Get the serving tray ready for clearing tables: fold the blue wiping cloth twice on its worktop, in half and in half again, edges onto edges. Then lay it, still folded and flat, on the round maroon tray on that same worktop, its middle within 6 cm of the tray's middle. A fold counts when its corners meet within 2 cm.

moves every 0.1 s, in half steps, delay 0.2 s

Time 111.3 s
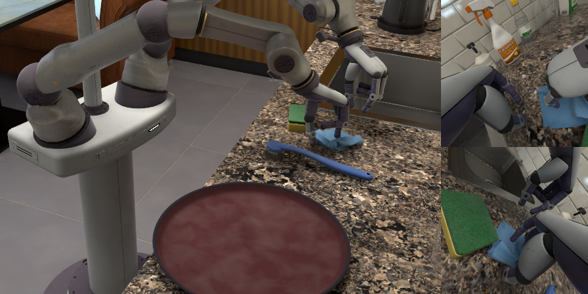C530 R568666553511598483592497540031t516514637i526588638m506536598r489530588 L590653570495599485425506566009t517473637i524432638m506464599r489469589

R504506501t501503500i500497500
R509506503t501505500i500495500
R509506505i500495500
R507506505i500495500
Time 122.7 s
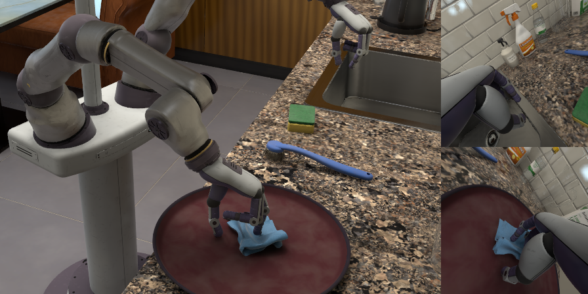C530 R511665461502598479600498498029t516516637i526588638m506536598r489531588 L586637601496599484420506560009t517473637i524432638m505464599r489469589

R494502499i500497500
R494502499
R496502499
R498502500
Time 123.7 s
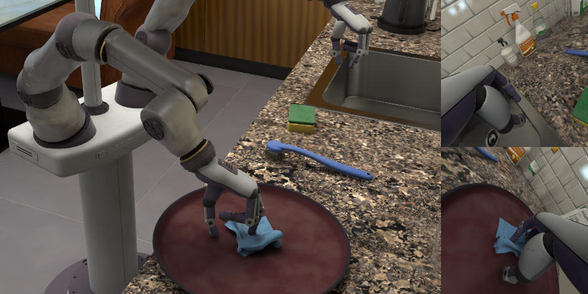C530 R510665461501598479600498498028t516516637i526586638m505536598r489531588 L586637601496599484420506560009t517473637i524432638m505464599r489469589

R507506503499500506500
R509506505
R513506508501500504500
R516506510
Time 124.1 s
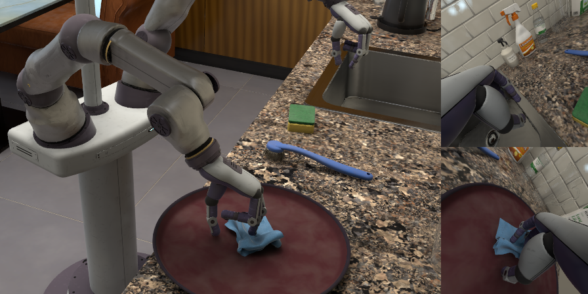C530 R511664461498598478600502498027t516516637i525584638m505536598r489531588 L586637601496599484420506560009t517473637i524432638m506464599r489469589

R516506510i500504501 L500500500
R516506510
R518506509i501507501
R515506508i501508501
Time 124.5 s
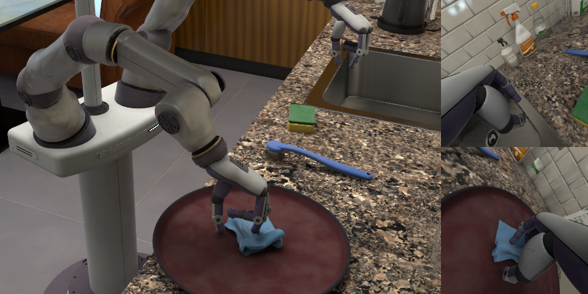C530 R513664463497598479600503498026t516516637i525580638m506536598r489531588 L586637601496599484420506560009t517473637i524432638m506464599r489469589

R515506506i501509501
R511506504i501510501
hold
Ri501509500
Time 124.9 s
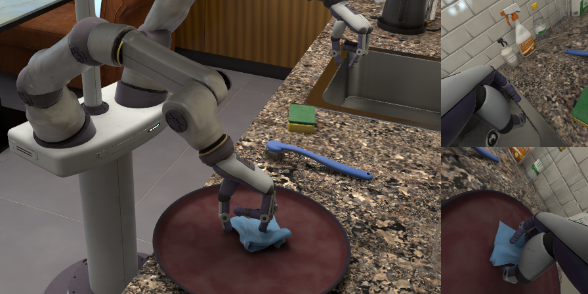C530 R516664464497598479600503498027t516516637i525583638m506536598r489531588 L586636601496599484420506560009t517473637i524432638m505464599r489469589

hold
hold
hold
R499506506
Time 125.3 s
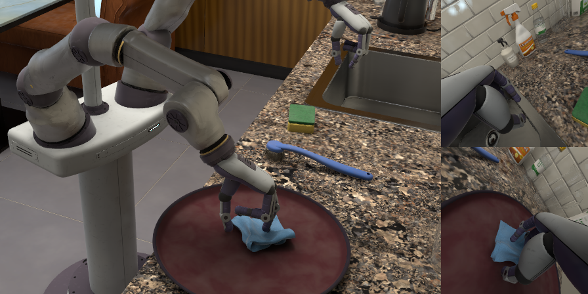C530 R516664464497598479600503498029t516516637i526588638m506536598r489531588 L586636601496599484420506560009t517473637i524432638m505464599r489469589

R498506510
R498506514501500504500i500503500
R498506514i500501500
R496506515501500506500i500499500
R496504515i500498501
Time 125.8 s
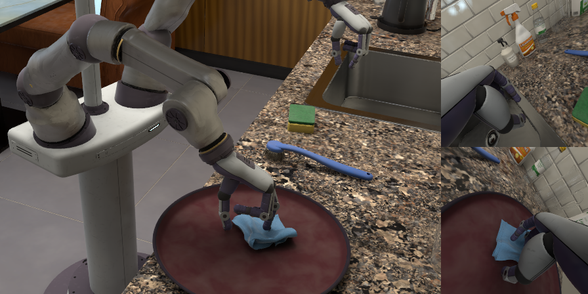C530 R516664466496598479600503497031t516516637i526591638m506536598r489531588 L586636601496599484420506560009t517473637i524432638m505464599r489469589

R496504515499498506500i500496501
R496506513i500496500
Ri500495500
Ri500495500
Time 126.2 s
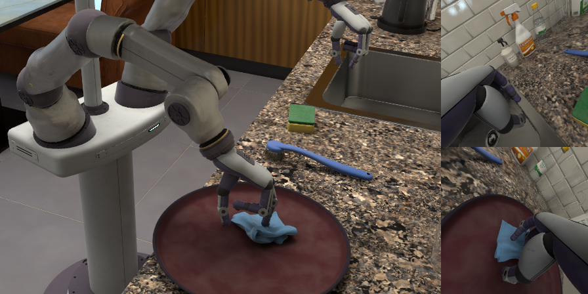C530 R515664468494597478600505497031t517516637i526591639m505536598r489531588 L586636601496599484420506560009t517473637i524432638m505464599r489469589

R498506502i499494500
hold
Ri499494499
R496498501502500498500
R496488501501500494500i499495499
R500476498500500488500
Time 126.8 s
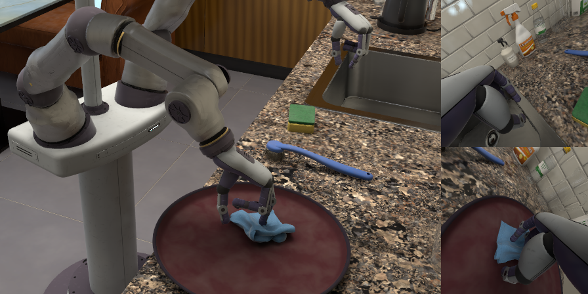C530 R515664469494597478600506498029t516516637i526587639m505536598r489531588 L586637601496599484420506560009t517473637i524432638m505464599r489469589

R506470497502500484500i500502500
R517474491503500479500
R530484487503498477500i500503501
R538492486502498475500
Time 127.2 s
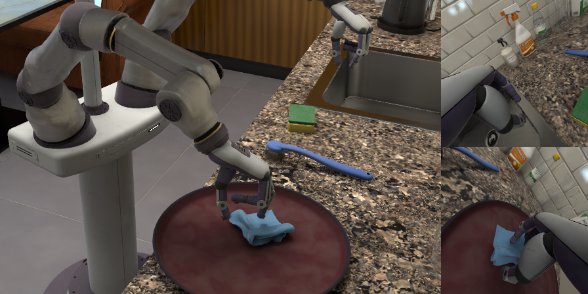C530 R515660469502598479600497497027t516516637i525583638m505536598r489531588 L586636601496599484420506560009t517473637i524432638m506464599r489469589

R538494486502500475500
R529498490501500482500
R517506493500500488500
R510512497
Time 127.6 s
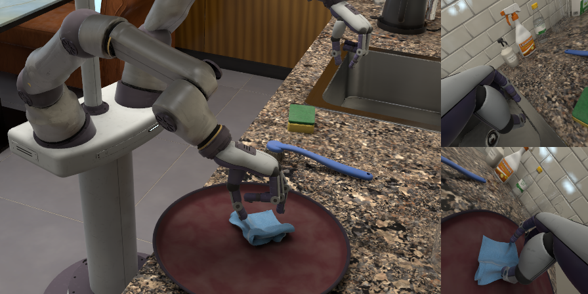C530 R524657466519596481598480498028t516516637i526586639m505536598r489531588 L586637601496599484420506560009t517473637i524432638m506464599r489469589

R504518499502500498500
R502520500
R500520500
R500518500
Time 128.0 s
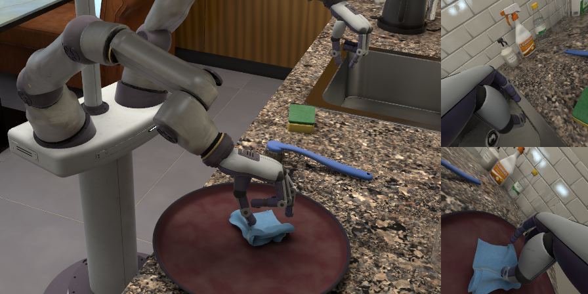C530 R526659465525595482597474497028t516516637i526586639m506536598r489531588 L586637601496599484420506560009t517473637i524432638m506464599r489469589

R500516500
R500510500
hold
hold
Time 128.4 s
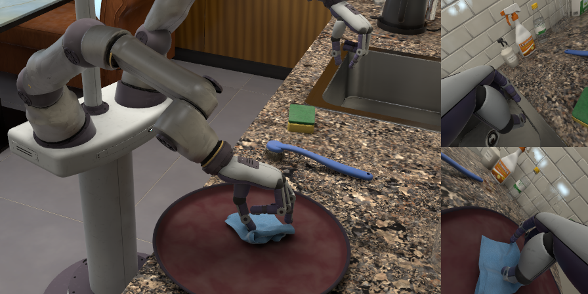C530 R526663465525595482597474497028t516517637i526586639m506536598r489531588 L586636601496599484420506560009t517473637i524432638m506464599r489469589

R497508494
R492508489
R490508485
R490506485t499497501
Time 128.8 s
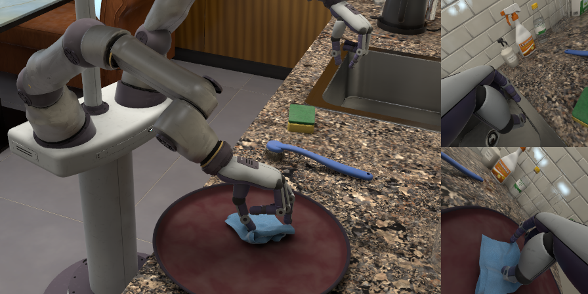C530 R526663465524595482597475497026t517518636i526586639m506536598r489531588 L586636601496599484420506560009t517473637i524432638m506464599r489469589

R488506486t499495501 L500500500
R488506486t498494501
R488506486t498492501
R490506485t497491500
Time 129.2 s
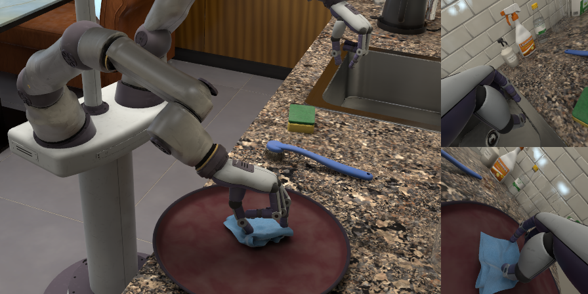C530 R524663462525595482597475497024t518521637i526586639m505536598r489531588 L586636601496599484420506560009t517473637i524432638m506464599r489469589

Rt497491500
Rt497491500
R498506498
Rt498492500
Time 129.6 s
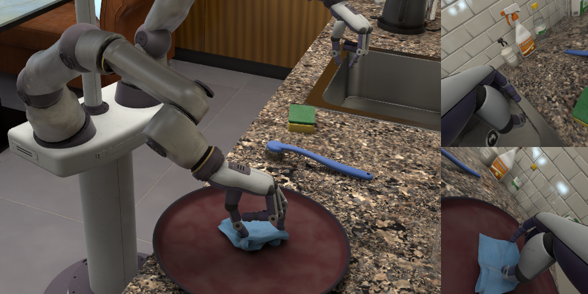C530 R522663460525595482597474497027t517518637i526586639m505536598r489531588 L586636601496599484420506560009t517473637i524432638m505464599r489469589

Rt498492500
R498498498
R498488498
R500476498t500495500
R500470500t501502500
R496470501t502505500
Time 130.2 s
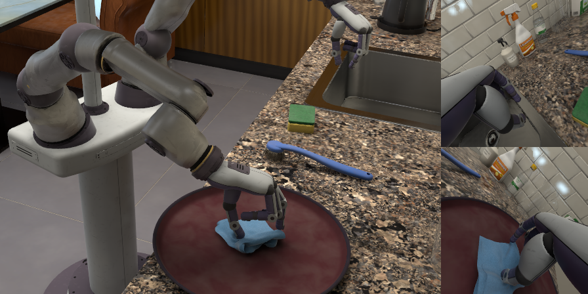C530 R522662460524595482597475497033t515511637i526586639m506536598r489531588 L586636601496599484420506560009t517473637i524432638m505464599r489469589

R490470500498500502500t502506500
R476476500498500510500t501504500
R460482502498500516500
R452482503499500518500
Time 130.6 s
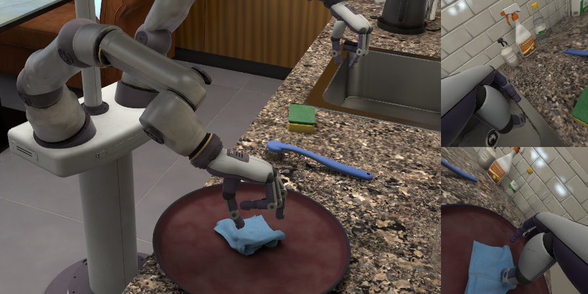C530 R521655460524595481597475498031t516514637i526586639m505536598r489531588 L586637601496599484420506560009t517473637i524432638m505464599r489469589

R448484504499500520500
R448484504499500520500
R450486502499500518500
R462488502498500516500
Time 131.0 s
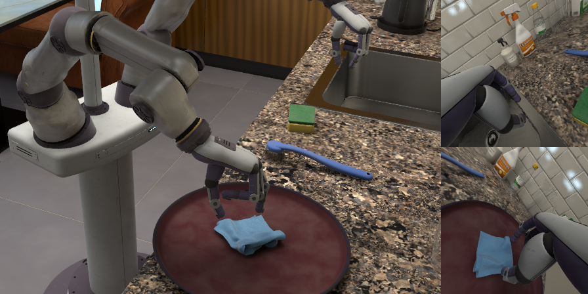C530 R510651460511597480599488498029t516516637i526586639m506536598r489531588 L586636601496599484420506560009t517473637i524432638m506464599r489469589

R476492500498500512500
R488496502
hold
hold
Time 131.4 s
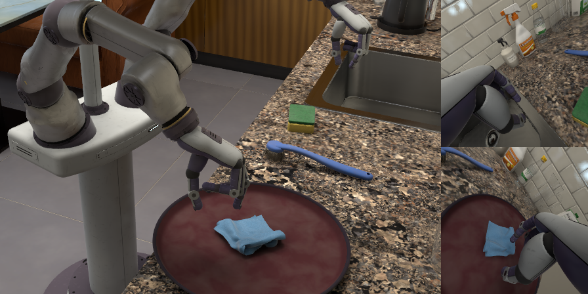C530 R502649461500598479600499498029t516516637i526586639m506537598r489531588 L586637601496599484420506560009t517473637i524432638m505464599r489469589

hold
R492496503502504498500t500495500i500506500 Lt500503500i501490500
R481490507504508497500t500489500i501511500 Lt499508500i501485500
R466478513503512495500t500484500i501516500 Lt500514500i502481500
